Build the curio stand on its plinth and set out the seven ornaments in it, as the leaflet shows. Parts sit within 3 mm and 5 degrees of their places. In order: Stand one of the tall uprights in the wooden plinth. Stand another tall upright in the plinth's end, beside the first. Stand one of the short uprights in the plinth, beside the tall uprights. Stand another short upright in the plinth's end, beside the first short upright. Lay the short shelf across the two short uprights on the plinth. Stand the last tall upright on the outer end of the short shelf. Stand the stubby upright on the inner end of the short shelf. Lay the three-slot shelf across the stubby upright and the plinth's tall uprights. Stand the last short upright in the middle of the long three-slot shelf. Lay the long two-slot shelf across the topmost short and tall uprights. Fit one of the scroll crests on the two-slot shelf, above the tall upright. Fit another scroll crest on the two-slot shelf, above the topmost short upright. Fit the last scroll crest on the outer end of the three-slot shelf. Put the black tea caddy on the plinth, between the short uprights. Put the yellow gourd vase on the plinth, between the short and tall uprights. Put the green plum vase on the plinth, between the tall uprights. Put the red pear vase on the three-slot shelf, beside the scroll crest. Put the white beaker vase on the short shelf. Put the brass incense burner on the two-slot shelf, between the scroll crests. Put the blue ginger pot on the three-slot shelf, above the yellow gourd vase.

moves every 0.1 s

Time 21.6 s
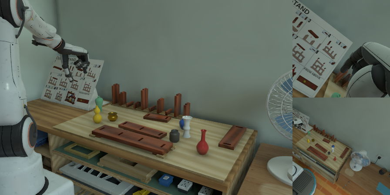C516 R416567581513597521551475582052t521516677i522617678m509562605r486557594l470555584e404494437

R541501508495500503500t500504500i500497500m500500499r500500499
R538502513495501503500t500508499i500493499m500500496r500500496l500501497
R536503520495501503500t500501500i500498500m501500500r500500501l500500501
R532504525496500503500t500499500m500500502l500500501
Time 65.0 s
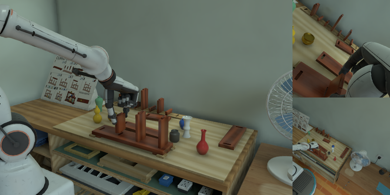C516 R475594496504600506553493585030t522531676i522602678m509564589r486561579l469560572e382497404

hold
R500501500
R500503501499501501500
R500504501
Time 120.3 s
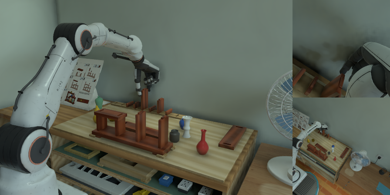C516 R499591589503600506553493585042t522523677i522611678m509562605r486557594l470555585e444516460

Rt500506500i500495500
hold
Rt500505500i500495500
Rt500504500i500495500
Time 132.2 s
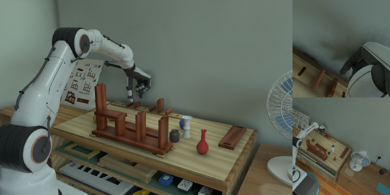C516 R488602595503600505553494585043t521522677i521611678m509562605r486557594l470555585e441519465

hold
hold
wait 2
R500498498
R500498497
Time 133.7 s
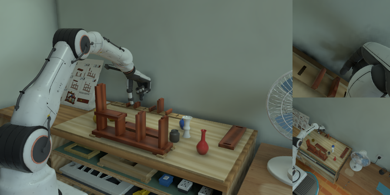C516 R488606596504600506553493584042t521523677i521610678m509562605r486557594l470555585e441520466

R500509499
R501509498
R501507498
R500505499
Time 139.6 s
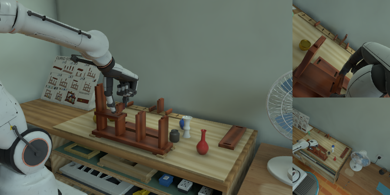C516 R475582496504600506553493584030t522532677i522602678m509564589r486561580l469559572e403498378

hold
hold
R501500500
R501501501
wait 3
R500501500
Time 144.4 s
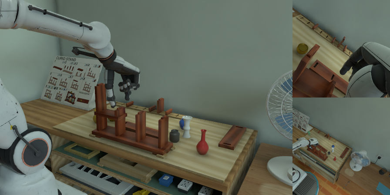C516 R477575497503600506553494584043t522522677i521611678m509562605r486557594l470555585e404498380

R520490519500501503500t500499500i500501500
R525495523501502504500
R525497524501502504500
R526498524501502503500i500501500
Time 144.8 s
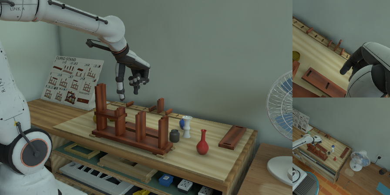C516 R486571507498600505555497583044t522521677i521611678m509562605r486557594l470555585e411494392

R526499525502502503500t500499500
R525501523502503503500i500501500
R522503520502503503500
R516510516502502502500
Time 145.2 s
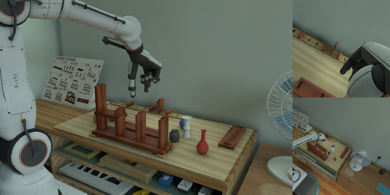C516 R496572517492599507558499581045t522521677i521612678m509562605r486557594l470555585e421492405

R511518510501501501500
R505526503
R501531498
R498534496
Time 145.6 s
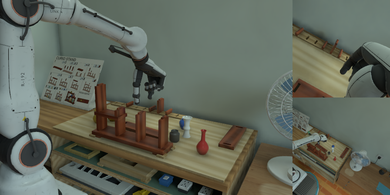C516 R499582520491599507559500581045t522520677i521612678m509562605r486557594l470555585e425493410

R497535495
R497535496
R498534497
R498529497
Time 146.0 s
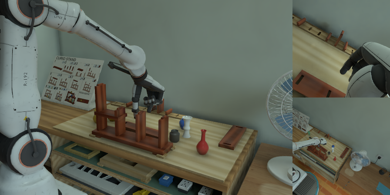C516 R498598519491599507559500581045t522520677i521612678m509562605r486557594l470555585e428493413

R499523497
R499517497
R499510498
R499505499
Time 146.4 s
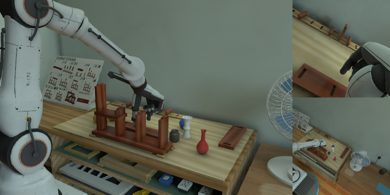C516 R498606518491599507559499581045t522520677i521612678m509562605r486557594l470555585e430493415

hold
hold
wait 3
R499499499
hold
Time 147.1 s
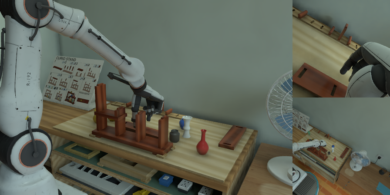C516 R498606518491599507559499581045t522520677i521612678m509562605r486557594l470555585e430493415

hold
R500499499
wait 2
R500501499
R499503498
R499504498
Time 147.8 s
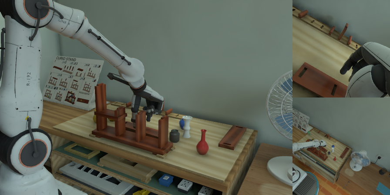C516 R497607518491599507559499581045t522520677i521612678m509562605r486557594l470555585e430493415

R499504498
R499505497500501499500
R499505497
R498505499
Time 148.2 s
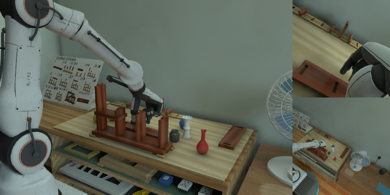C516 R497609517492599507560499580045t522520677i521612678m509562605r486557594l470555585e430493415

R499505500
R500505499
R500505499
R500505499
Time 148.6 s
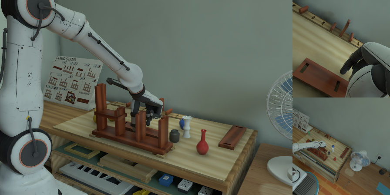C516 R497612517492599507560499580045t522520677i521612678m509562605r486557594l470555585e430494416

R500504499
R500503499
R500502500
R500501500
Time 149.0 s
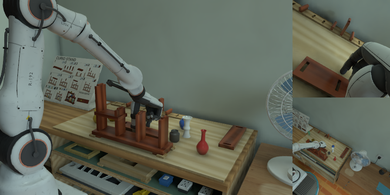C516 R497614517492599507560499580045t522520677i521612678m509562605r486557594l470555585e431494417

R500501499
hold
hold
hold
Rt499499500
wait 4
Rt500505500i500495500
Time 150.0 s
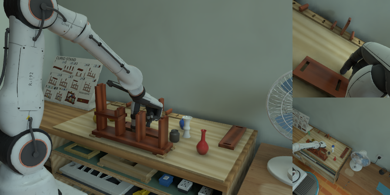C516 R497614517492599507560499580045t522520677i521612678m509562605r486557594l470555585e431494417

hold
R500499500t500506500i500495500
Rt500505500i500495500
Rt500505500i500495500
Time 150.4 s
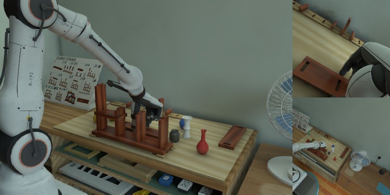C516 R497614517492599507560499580037t522525677i521606678m509562605r486557594l470555585e431494417

Rt500500499i500495500
Rt500504499
Rt501517497i502484497m500500497r500500497l501501497
Rt502530494i503473493m500499495r500500496l501501496
Rt503535492i504467491r500500496
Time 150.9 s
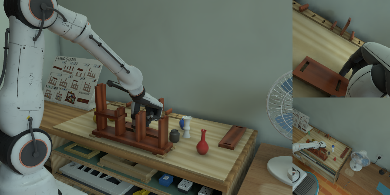C516 R497614517492599507560499580033t521528676i522603678m509562602r486557591l470556582e431494417

Rm500500495r500500496l501501496
Rt503535491i505467490m500500495r500500496
Rr500501496l500501497
Rm500500496r500501496l500500497
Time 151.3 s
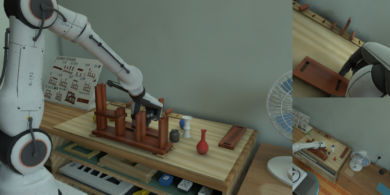C516 R497614517492599507560499580032t521528676i523603678m509561596r486557587l470557578e431494417

Rm500500496r500501496l500501497
R500498499
R500494499m500501496r499501496l500501497
R500489499
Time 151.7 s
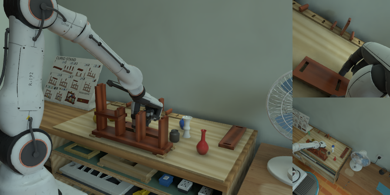C516 R497613517492599507559499580032t521528676i523603678m509562592r486558582l470558575e431494417

R500484500
R501479500m500502499r500502499l500501499
R501473500
R502469499
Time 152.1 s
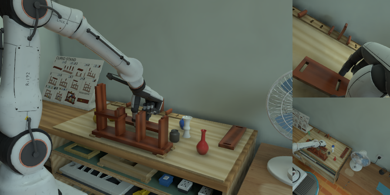C516 R497605517492599508560499580033t521528676i523603678m509564589r486560580l469559573e428493414

R502467498
R501466498
R501467499
R502465499
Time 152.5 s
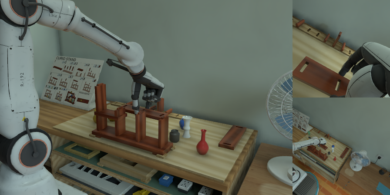C516 R498591517492599508560498580034t521528676i523603678m509564589r486560580l469560573e424492409

R503467498
R502467497t505535491r499501499
R501471494
R500477489500499500500
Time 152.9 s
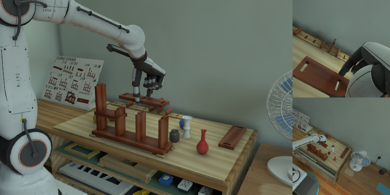C516 R499577516492599508560498580034t523528676i523603678m509564589r485561580l469560572e422492406

R500483483500498500500
R499487478
R498493472500498501500
R498495468499497501500
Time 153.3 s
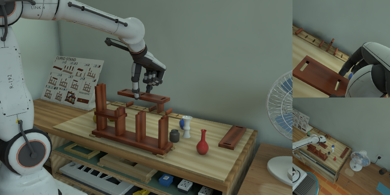C516 R498572506492599508558498582034t523528676i523603678m509564589r485561580l469560572e416492400

R498496467
R498496468499498500500
R497496468499498500500
R497497470499498501500
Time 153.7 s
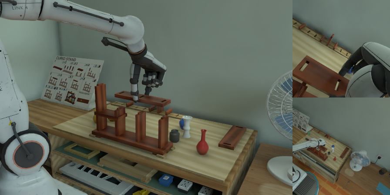C516 R498570492492599508555498583034t523528677i523603678m509564589r485561580l469560572e408494395

R498502474499498501500
R499508481
R499513489499499500500
R498514495
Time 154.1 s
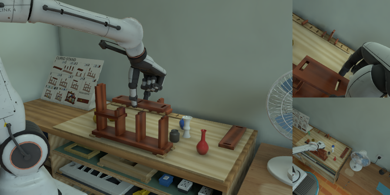C516 R497573484492599507553498585034t523528677i523603678m509564589r485561580l469560572e403495393

R499511498
R499506498
R500502499
hold
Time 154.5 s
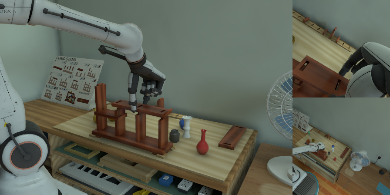C516 R496577483492599507553499585034t523528677i523603678m509564589r485561580l469560572e403495394

hold
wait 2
R502502500
R503503500
R502503499
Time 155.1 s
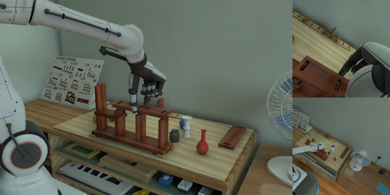C516 R497578483492599507553499585034t523528677i523603678m509564589r485561580l469560572e404494394

R500502499500500499500
R499503499
R499502499
R500502499
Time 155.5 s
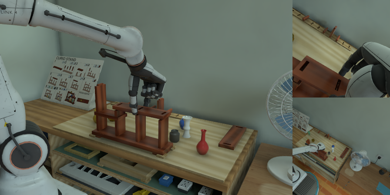C516 R497579483493600507553498585034t523528677i523603678m509564589r485561580l469560572e404495394

hold
R500502500
R500502500
R500503500
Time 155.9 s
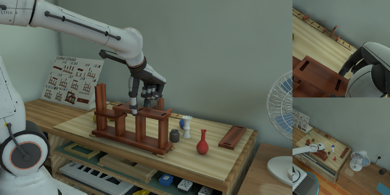C516 R497580483493600507553498585034t523528676i523603678m509564589r485561580l469560572e404494394

R500502499
R500503499
R500504500
R499504500
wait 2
R499502499
R499501499t502526495i502474494
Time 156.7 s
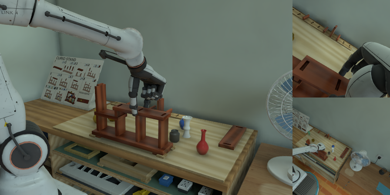C516 R497580483493600506553498585033t523529676i523603678m509564589r485561580l469560572e404494394

Rt500509499i500491499
Rt500499500i500501500
Rt500499500
Rt501498500i501501500
Rt500498500i500501500
Rt500494500i500505500m500499502r500499502l500499502
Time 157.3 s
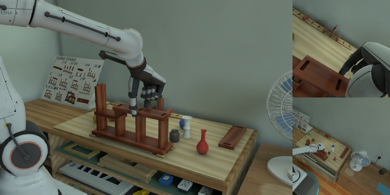C516 R497581483493600507553498585038t523526677i523606678m509564589r485561580l469560572e404494394

Rt499493500i499509500m500499508l500500504
Rm500497511r500497508l500498505
Rt499498500i499503500m500498510r500498506l502497508
Rm499500507
